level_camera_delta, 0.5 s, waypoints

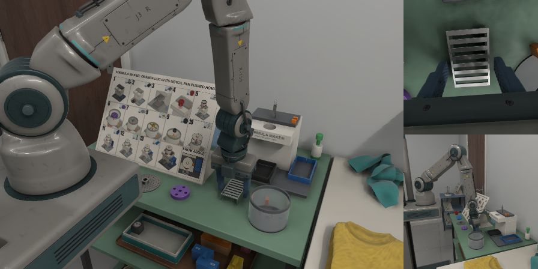R 88 554 712, 5 99 10, 89 0 -46, 63. Base. Camera 582, 0 47 88, 100 0 0

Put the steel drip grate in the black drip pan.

R490501481520500489500 B500500500
